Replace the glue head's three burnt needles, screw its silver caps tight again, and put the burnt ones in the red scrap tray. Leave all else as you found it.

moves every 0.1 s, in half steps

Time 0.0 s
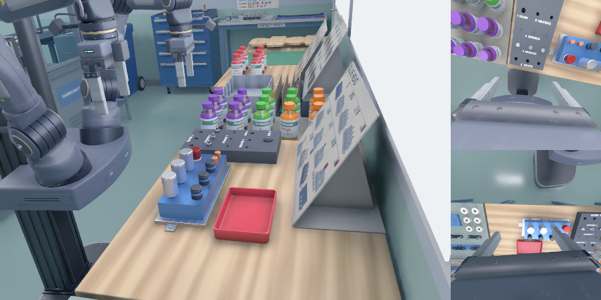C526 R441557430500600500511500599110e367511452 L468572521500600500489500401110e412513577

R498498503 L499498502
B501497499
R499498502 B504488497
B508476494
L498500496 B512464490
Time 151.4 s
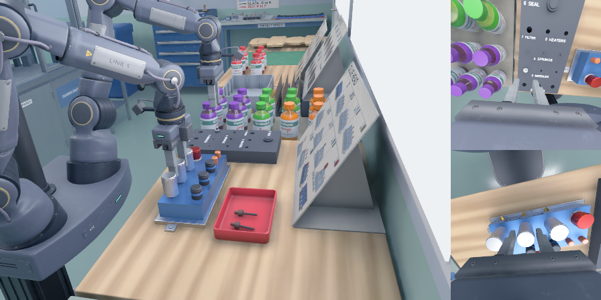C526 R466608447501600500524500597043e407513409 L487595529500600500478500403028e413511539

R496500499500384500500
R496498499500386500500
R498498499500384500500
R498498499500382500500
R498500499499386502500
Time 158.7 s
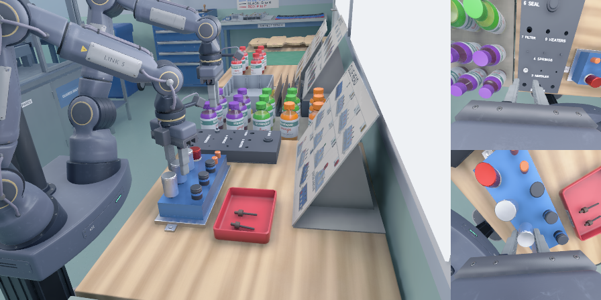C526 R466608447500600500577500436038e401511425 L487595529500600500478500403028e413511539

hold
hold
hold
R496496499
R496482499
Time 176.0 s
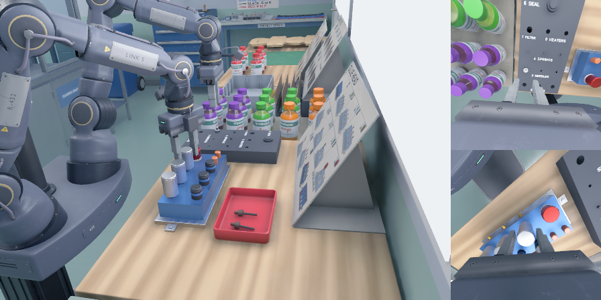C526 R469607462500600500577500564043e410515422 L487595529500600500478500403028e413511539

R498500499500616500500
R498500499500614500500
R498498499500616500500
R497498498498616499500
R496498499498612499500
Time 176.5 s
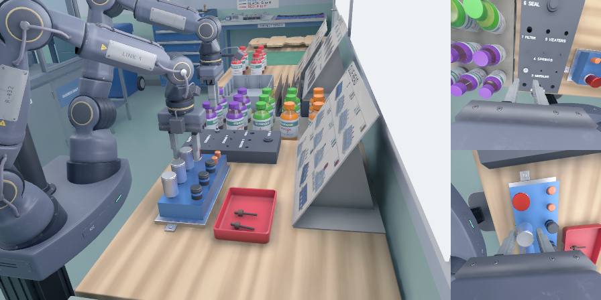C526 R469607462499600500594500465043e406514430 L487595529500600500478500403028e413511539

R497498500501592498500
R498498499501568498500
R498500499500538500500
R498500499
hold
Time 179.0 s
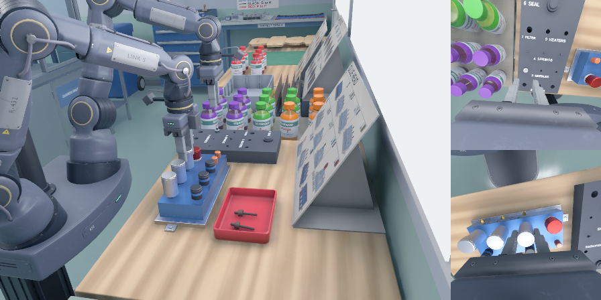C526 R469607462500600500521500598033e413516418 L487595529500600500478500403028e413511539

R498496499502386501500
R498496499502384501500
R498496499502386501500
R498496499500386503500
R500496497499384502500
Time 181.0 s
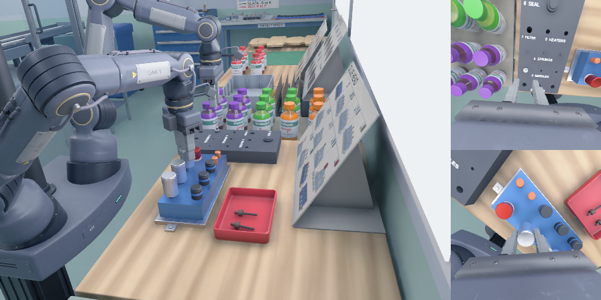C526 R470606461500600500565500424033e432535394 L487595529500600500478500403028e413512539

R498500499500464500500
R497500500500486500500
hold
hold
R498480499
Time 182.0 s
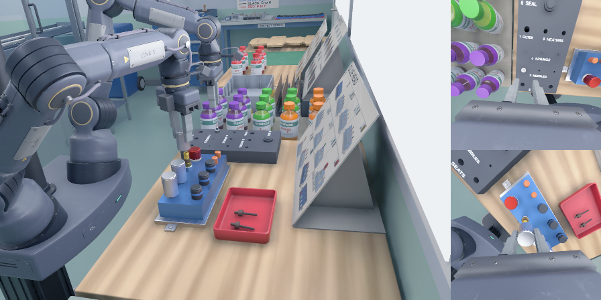C526 R468592460500600500571500430033e428532393 L486595526500600500478500403028e413511538

R471476449500522500500 L479496430
R461492433500528500500 L473496405
R453500421500534500500 L469496391
R452500419500536500500 L469496391
R452500416500536500500 L468496393
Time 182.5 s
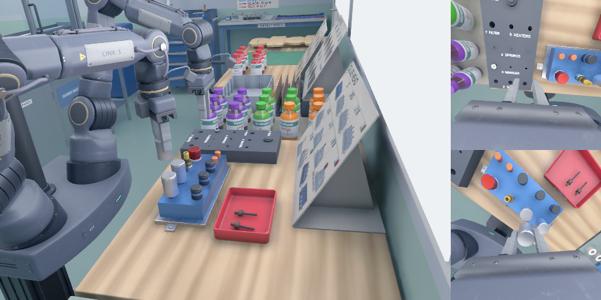C526 R458590442501600500549500413033e412524381 L480595501500600500478500403028e414511536

R452500416499536502500 L469496391
R452500419499536502500 L469496391
R451500417500536500500 L469496391
R451502417500536500500 L470496397
R453500421500536500500 L472498404
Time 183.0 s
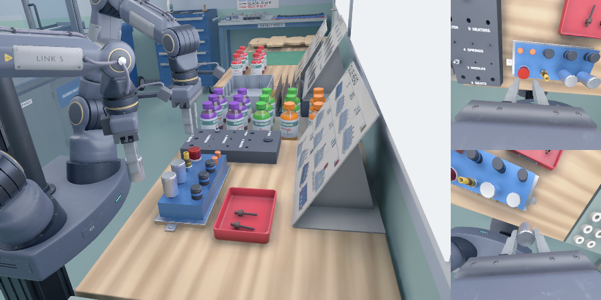C526 R446591420500600501519500402033e385516376 L472594473500600500478500403028e420511528

R458500428499532502500 L476508417
R464500439499526502500 L481520437
R475500457500518500500 L489526466
R483498474500512500500 L496526486
R490498487 L498516499
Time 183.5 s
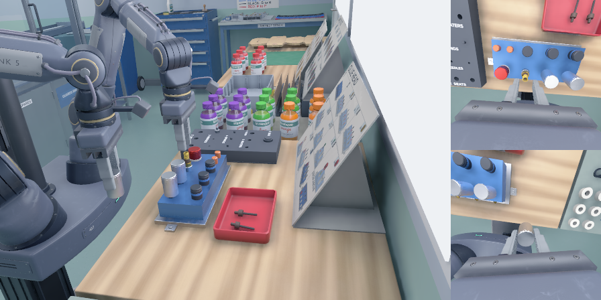C526 R439591407500600501500501400033e368511384 L469599461500600500478500403028e426512520

R495498496497502500500
hold
R498498503500500500500
hold
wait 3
R499500502
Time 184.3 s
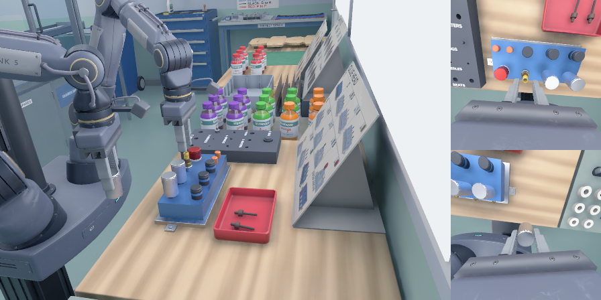C526 R439591407500600500500500400033e367511385 L469600461500600500478500403028e426512520

L498500503
hold
R499498502
L499498502
hold
L499508502
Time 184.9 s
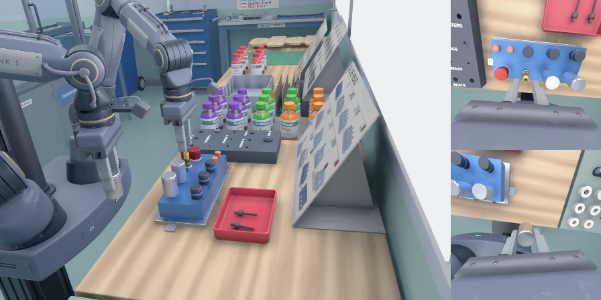C526 R439591407500600500500500400033e367511384 L469600462500600500478500403028e426512520

L499524502
L499534502
L499530502
L497520500
L497508500
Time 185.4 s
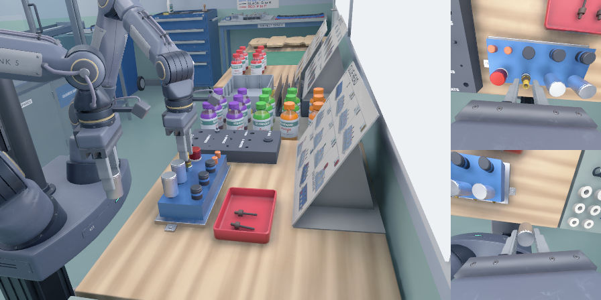C526 R439591407500600500500500400033e367511384 L469607462500600500478500403028e428513518

hold
L499500502
L499500502500500500482
hold
hold
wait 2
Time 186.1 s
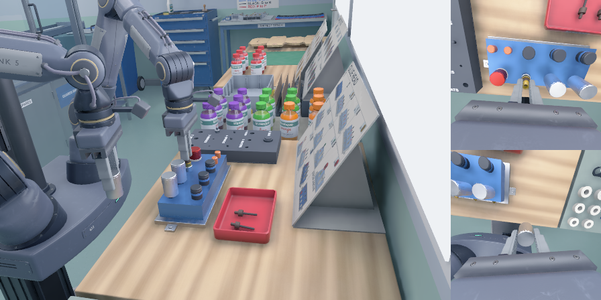C526 R439591407500600500500500400033e367511384 L469607462500600500478500403013e428513518

hold
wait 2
L499478502
L500458503
L504446518
L509450537
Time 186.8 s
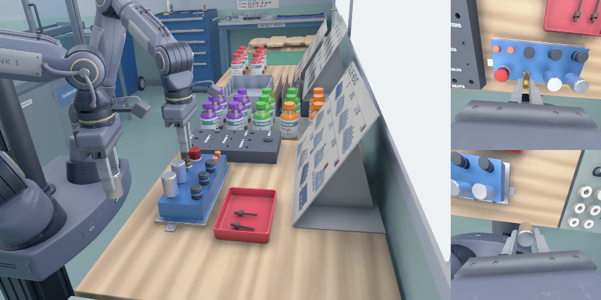C526 R439591407500600500500500400033e367511384 L470600463500600500478500403013e426512521

L516468564
L520488585
L524498601
L528498606
L527500608
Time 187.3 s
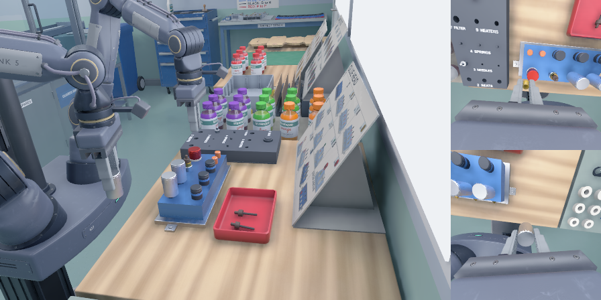C526 R439591407500600500500500400033e367511384 L476596485500600499478499403013e418511531

L525500607
L527498608501500498500
L528498606
L527500608
L526506602
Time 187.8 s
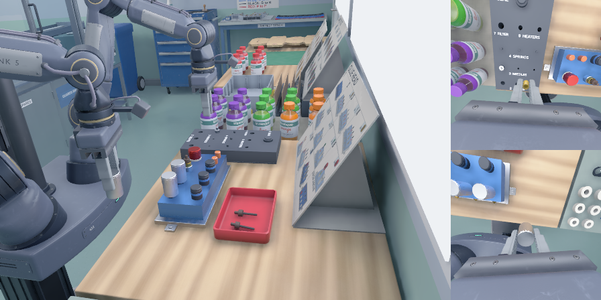C526 R439591407500600500500500400033e368511384 L483596513500600500478500403013e413511537

L522524589
L518546571
L509558543
L502558520
L499542504
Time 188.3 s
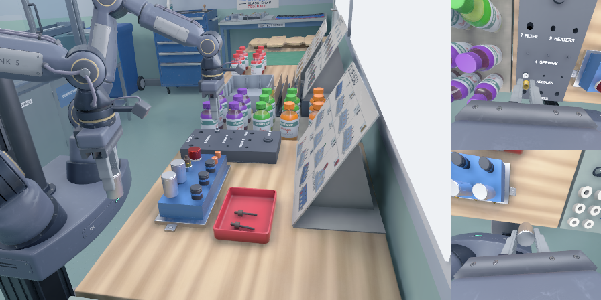C526 R439591407500600500500500400033e368511384 L487607529500600500478500403013e418513538

L498528499
L498512499
hold
hold
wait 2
L497502500
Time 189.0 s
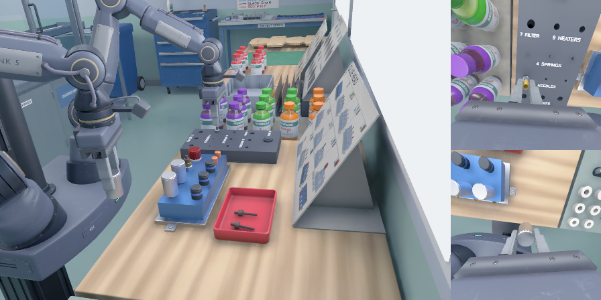C526 R439591407500600500500500400033e367511384 L487611529500600500478500403013e420513538

L497506500
L497508500
L499508502
L499508502
L498510499
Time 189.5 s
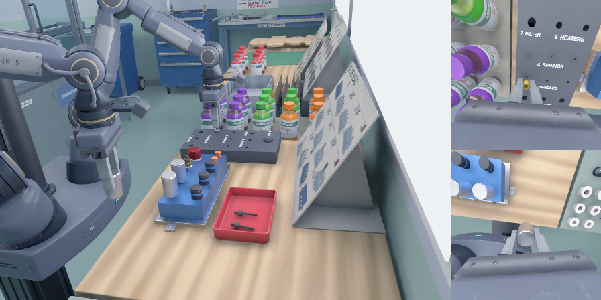C526 R439591407500600500500500400033e367511384 L487614529500600500478500403013e421513538

L498510499
L497508500
L497506500
hold
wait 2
L500498500500500500515
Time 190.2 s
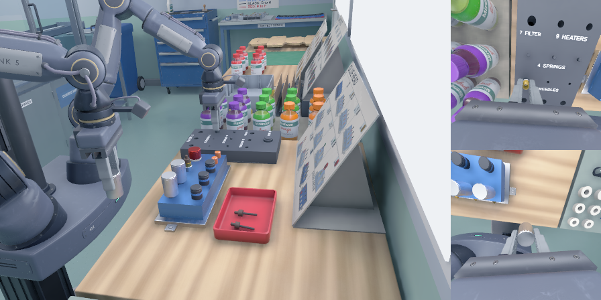C526 R439591407500600500500500400033e367511384 L487616529500600500478500403013e422514538

hold
hold
L497498500
hold
hold
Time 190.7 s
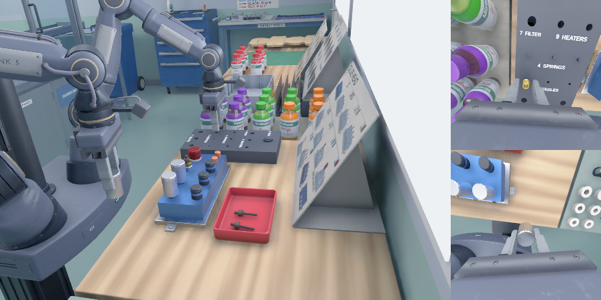C526 R439591407500600500500500400033e367511384 L487616529500600500478500403028e422514538

L497488500
L498466499
L498438493
L495414483
L487418459
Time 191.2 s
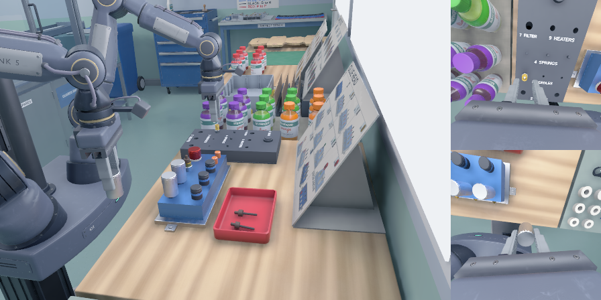C526 R439591408500600500500500400033e367511384 L487604527500600500478500403028e417512538

L478438429
L472468406
L471488392
L469498391
L469500391
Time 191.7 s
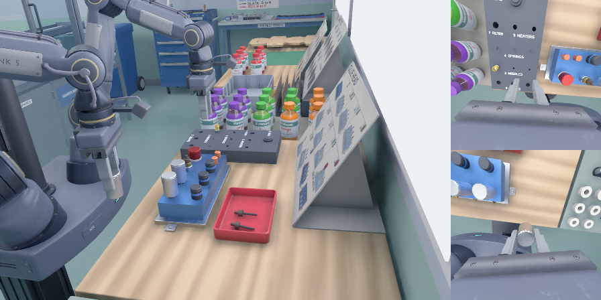C526 R439591407500600500500500400033e368511384 L481596504500600501478501403028e414511536

L467498387
L467498387
L467498390
L469500394
L473504402
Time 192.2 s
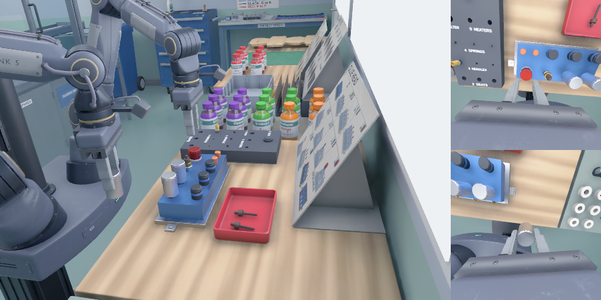C526 R439591407500600500500500400033e368511384 L473596475500600501478501403028e421511527

L478510419
L484516444
L490524471
L496520492
L497512500
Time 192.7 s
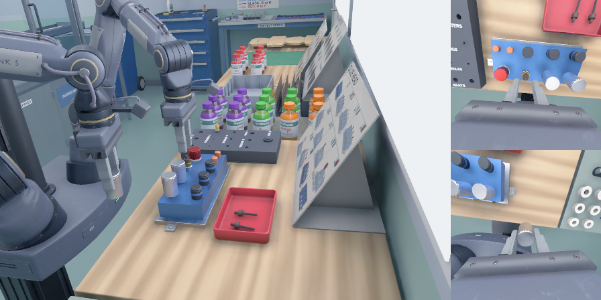C526 R439591407500600500500500400033e367511384 L469601461500600500478500403028e426512519

L499502502
hold
hold
L499518502
L498538503
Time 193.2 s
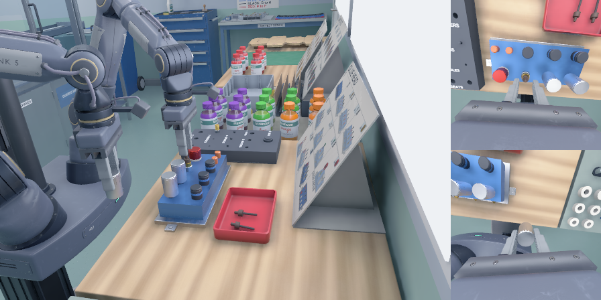C526 R439591407500600500500500400033e367511384 L469604461500600500478500403028e427512519

L496542502
L496532502
L499516502
L499504502
hold
L497498500500500500485
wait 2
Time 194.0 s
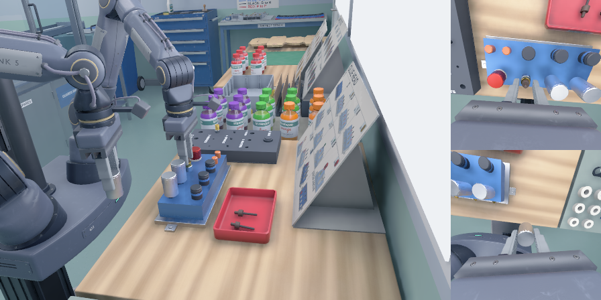C526 R439591407500600500500500400033e367511384 L469609461500600500478500402028e429513517

L499500502
hold
hold
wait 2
L499482502
L499462502
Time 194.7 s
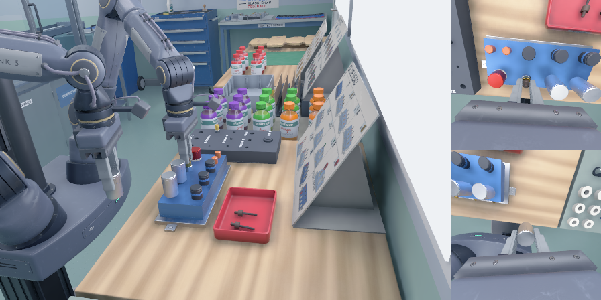C526 R439591407500600500500500400033e367511384 L469608462500600500478500402015e429513518

L497448500
L500444500
L512438492498500499500
L525438481498500496500
L549456465497500490500
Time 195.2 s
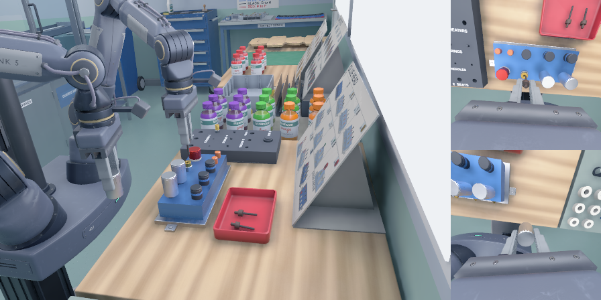C526 R439591407500600500500500400033e367511384 L472593460501600499478500403015e426512520

L569482452497500488500
L584498442497500485500
L594502437496500482500
L596502433496500482500
L598506435496500482500
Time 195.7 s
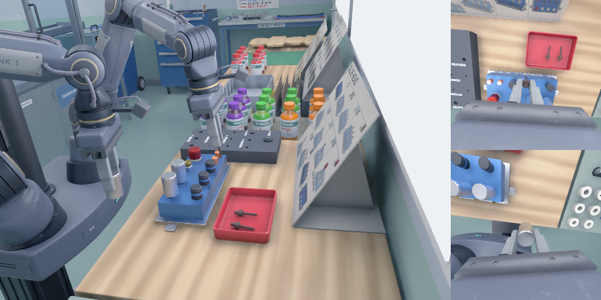C526 R439591407500600500500500400033e367511384 L494592445514599497478500403015e437517506

L590522438495500483500
L582542445495502483500
L555564462497502488500
L531574481498500493500
L509560495
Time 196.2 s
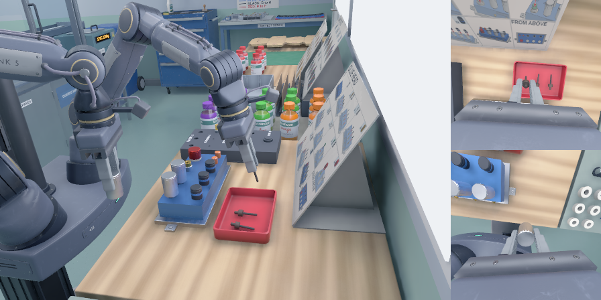C526 R439591407500600500500500400033e367511384 L511604433524597495477500403015e447527493

L502538501
L499518502
hold
hold
hold
